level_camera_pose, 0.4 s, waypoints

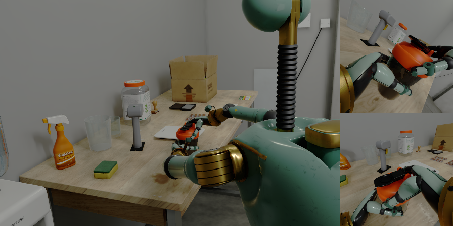R 44 468 1271, -72 66 -20, -29 -3 96, 81, tips 12 -6 104, 18 96 99, 3 95 103. L 42 524 1277, 66 17 73, 74 0 -67, 72, tips 13 5 105, 17 -80 106, 3 -79 105. Camera 575, -2 28 96, 100 7 0
R511617568428566480471497596081t500500500i500500500m500500500 L511631569566517573574500433072t500500500i500500500m500500500

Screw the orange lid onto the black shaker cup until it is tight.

R511618567425566493488497599074t501528502i499486504m501480502 L511631570566518573574499433058t501466502i500518502m500517498
